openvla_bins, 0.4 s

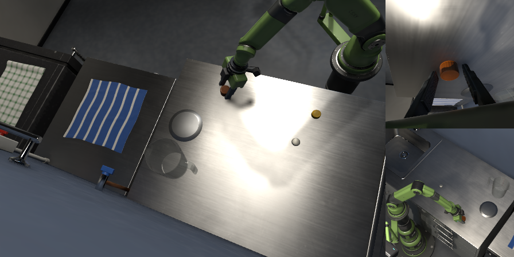R 124 -146 1078, -20 46 86, 30 87 -39, 54. Camera 977, -19 -35 -92

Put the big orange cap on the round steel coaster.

129 129 131 128 128 128 133
